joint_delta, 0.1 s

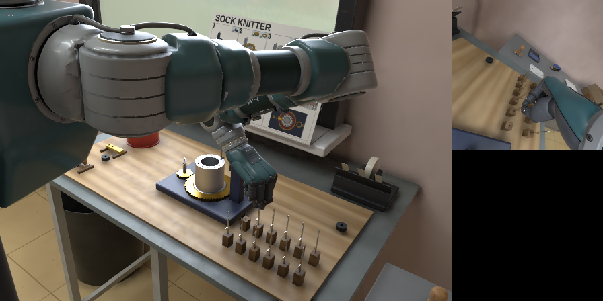R joints 87 33 -121 104 -101 102 1, 424 -206 101, -3 -9 -100, -29 -95 10, 0, tips 15 39 124, 17 51 125, 7 44 73, -10 40 64, -21 39 58. Torso joints 811. Base. Camera -275 -455 636, 79 38 -48, 45 -89 4

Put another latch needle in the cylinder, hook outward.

R512506505512508510499500t502512496i502488495m500500497r500500497l501501497 B500500500
